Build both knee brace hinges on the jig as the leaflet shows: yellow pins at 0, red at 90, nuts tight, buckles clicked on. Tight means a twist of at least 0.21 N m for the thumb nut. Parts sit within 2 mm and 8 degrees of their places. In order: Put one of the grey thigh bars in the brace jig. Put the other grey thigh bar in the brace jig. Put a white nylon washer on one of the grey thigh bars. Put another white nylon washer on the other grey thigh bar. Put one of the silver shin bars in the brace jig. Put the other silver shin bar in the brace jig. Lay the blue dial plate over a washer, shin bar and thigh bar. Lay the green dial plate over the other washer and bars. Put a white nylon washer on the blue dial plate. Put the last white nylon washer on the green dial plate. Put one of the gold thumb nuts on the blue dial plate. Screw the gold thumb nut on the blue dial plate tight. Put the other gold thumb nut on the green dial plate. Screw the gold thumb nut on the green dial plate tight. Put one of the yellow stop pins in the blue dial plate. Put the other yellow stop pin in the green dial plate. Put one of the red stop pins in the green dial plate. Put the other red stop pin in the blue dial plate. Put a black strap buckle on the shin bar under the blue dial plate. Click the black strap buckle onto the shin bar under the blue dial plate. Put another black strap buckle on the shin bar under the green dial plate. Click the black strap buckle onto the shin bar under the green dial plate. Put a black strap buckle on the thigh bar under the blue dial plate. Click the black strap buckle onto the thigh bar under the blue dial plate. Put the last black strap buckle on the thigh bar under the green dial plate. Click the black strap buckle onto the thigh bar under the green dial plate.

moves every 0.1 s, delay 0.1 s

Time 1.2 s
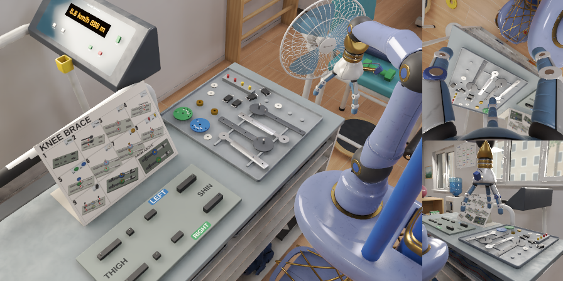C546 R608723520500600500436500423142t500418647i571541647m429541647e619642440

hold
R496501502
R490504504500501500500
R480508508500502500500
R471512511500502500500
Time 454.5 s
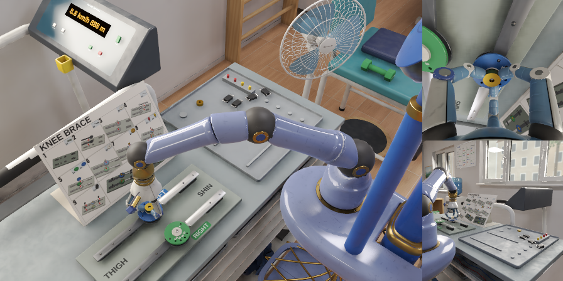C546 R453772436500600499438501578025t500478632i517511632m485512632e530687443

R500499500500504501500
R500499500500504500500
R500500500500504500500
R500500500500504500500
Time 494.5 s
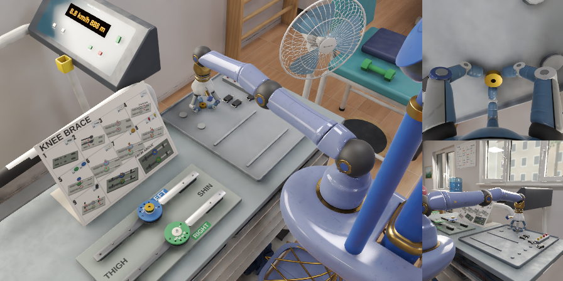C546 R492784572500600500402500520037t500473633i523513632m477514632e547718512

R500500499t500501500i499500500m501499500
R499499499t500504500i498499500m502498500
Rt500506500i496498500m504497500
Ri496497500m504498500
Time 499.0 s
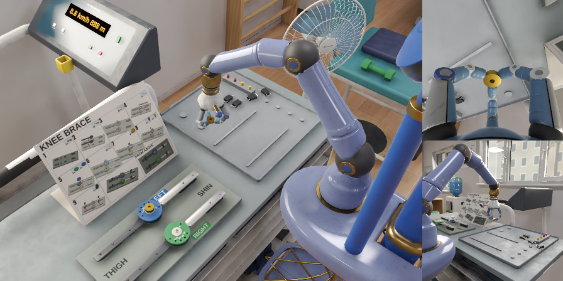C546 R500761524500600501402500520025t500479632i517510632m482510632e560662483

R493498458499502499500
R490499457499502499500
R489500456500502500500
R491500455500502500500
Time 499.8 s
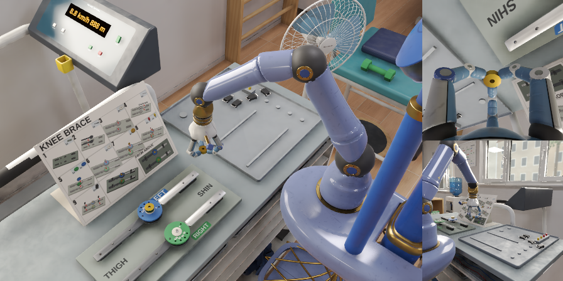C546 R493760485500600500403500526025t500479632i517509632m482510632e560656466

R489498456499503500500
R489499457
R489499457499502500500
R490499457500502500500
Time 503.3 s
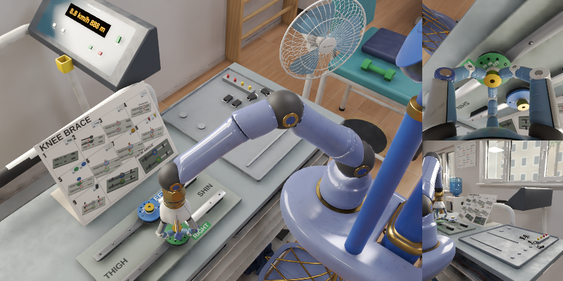C546 R476770416500600500406500535024t500479632i517510632m483510632e543669438

R500499500
hold
hold
hold
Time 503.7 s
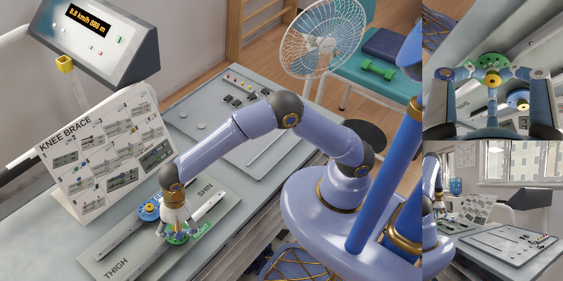C546 R476770416500600500406500535024t500479632i517510632m483510632e543669438

hold
hold
R501500500
hold
R500501499
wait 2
R500500500
R500500500500504500500
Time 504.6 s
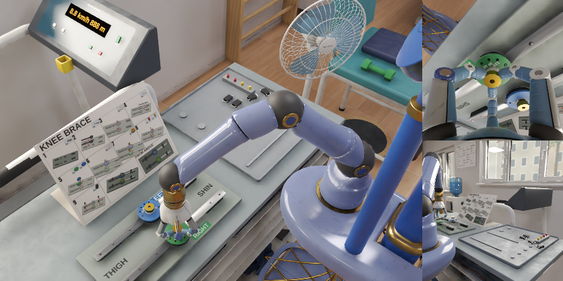C546 R476770416500600500406500535024t500479632i517510632m482510632e543669438

R500501500500512500500
R500501500500517500500
R500500500500519500500
R500500500500519500500
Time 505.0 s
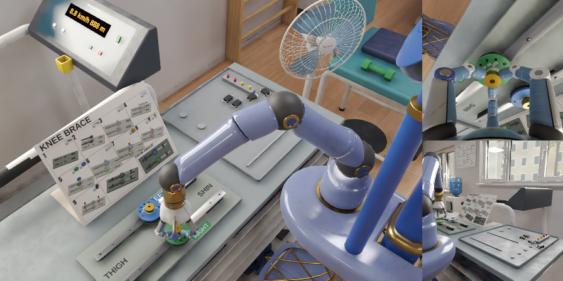C546 R476770416500600500413500549024t500479632i517510632m483510632e544669437

R500501500500519500500
R500501500500519500500
R500500501500519500500
R500500500500519500500
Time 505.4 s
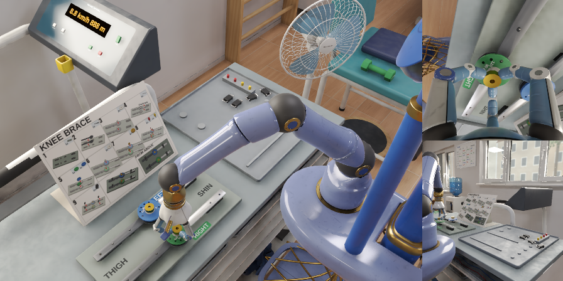C546 R476770416500600500430500572024t500479632i517510632m483510632e544669435

R499501501500519500500
R500501500500519500500
R500500500500519500500
R500500500500519500500
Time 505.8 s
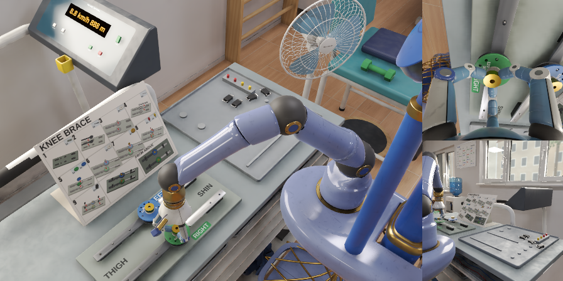C546 R476770415500600500454500589024t500479632i517510632m483510632e545669433

R500501500500518500500
R500501500500518500500
R500501501500519500500
R500500501500519500500
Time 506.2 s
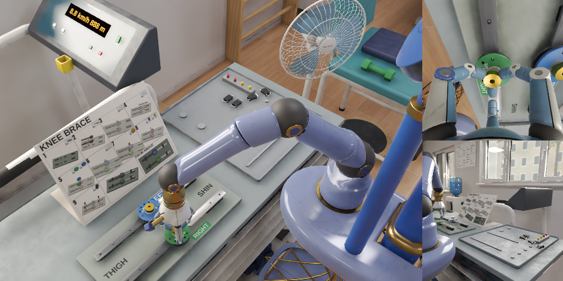C546 R476770415500600500481500598024t500479632i517510632m483510632e545669431

R500501500500519499500
R500501500500519500500
R500500500500518500500
R500501501500519500500
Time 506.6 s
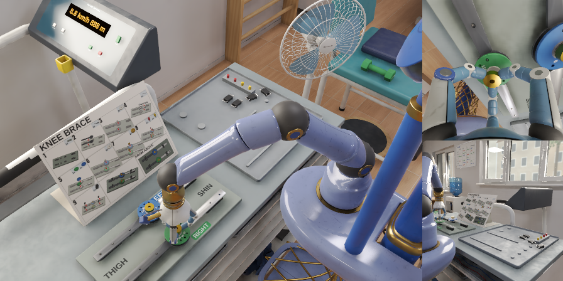C546 R476770415500600500510500600024t500479632i517510632m483510632e546669429

R500501500500519500500
R500500500500518500500
R500501500500518500500
R500501501500519500500
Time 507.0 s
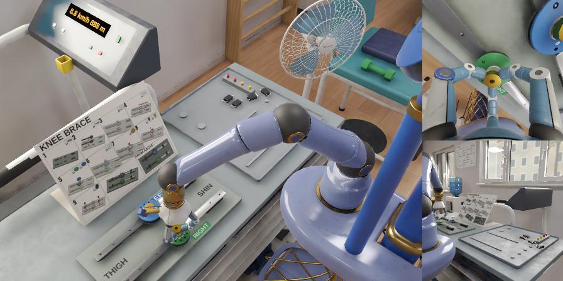C546 R476770415500600500537500593024t500479632i517510632m483510632e546670427

R501501501500519500500
R500501500500519500500
R500500500501519500500
R500500500500519500500
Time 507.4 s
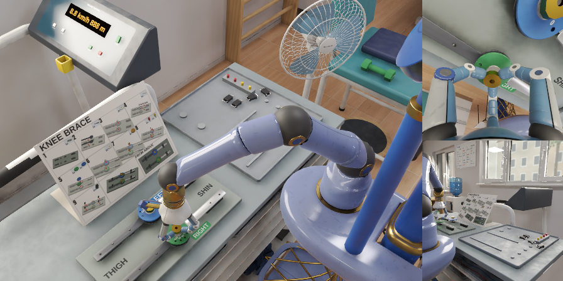C546 R476770415500600500563500578024t500479632i517510632m483510632e547670425

R500501500500519500500
R500501501500518500500
R500500500500518500500
R500500500500519500500
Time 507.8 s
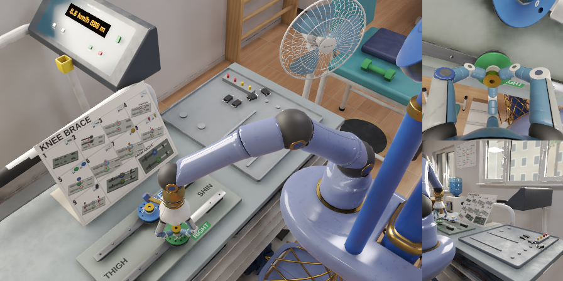C546 R475770414500600500582500557024t500479632i517510632m483510632e547670422

R500501500500519500500
R501501500500519500500
R501500500500519499500
R500500501500514499500
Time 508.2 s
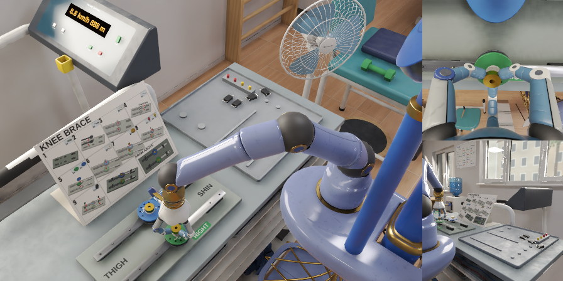C546 R475770414500600500595500531024t500479632i517510632m483510632e548671420

R500500500500506500500
hold
hold
R500500500
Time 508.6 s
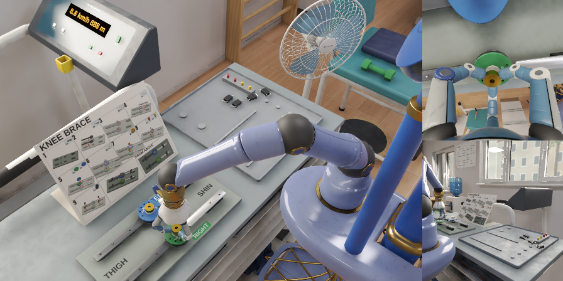C546 R475770414500600500598500518025t500479632i517510632m483510632e548671419

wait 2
R500499500e502501494
hold
R500499500
hold
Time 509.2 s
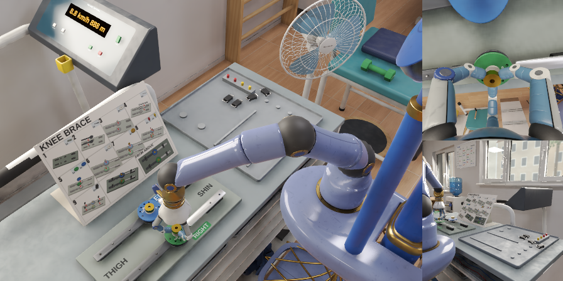C546 R475770414501600500598500519025t500479632i517510632m483510632e548672418

R500498500
hold
hold
R500499500
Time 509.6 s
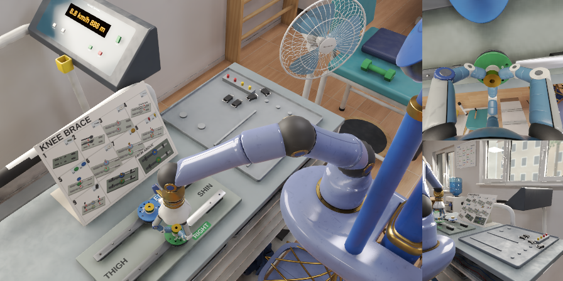C546 R475770414501600500598500519025t500479632i517510632m483510632e548672418

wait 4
R500499500
R500498500500499500500
R500498501500492500500
R500499501500484500500
R500500500500477500500
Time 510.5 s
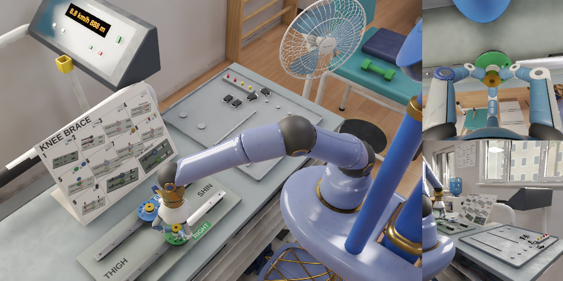C546 R475769414500600500597500524025t500479632i517510632m483510632e548671418

R500500500500471500500t500503500i495497497m505497497
R501499500500466500500
R500499500500462500500
R500500500500459500500
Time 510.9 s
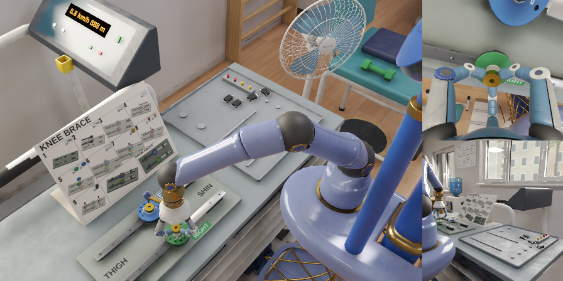C546 R476769415501600500579499562025t500479633i517510632m482510632e547670421

R500500500499457500500
R501500500499454500500
R501500500500452501500
R500499501500451501500
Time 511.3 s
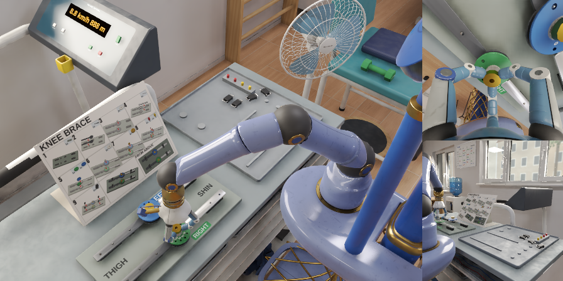C546 R476769415501600500525500597025t500479633i517510632m482510632e546669426

R500499501500451500500
R499499500500451499500
R500499500499451500500
R500499500499453500500t500504497i495497497
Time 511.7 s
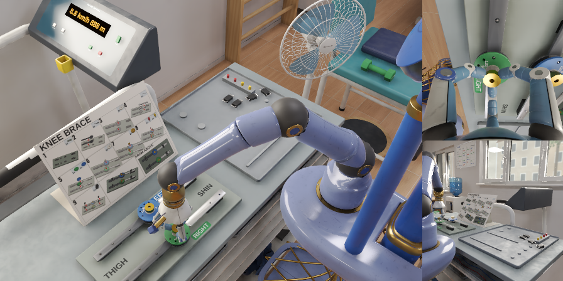C546 R476769416500600500452500588025t500479633i517510632m482510632e545669431

R501499501500455500500
R500500500500458500500
R500500500500461500500
R501500500500465500500
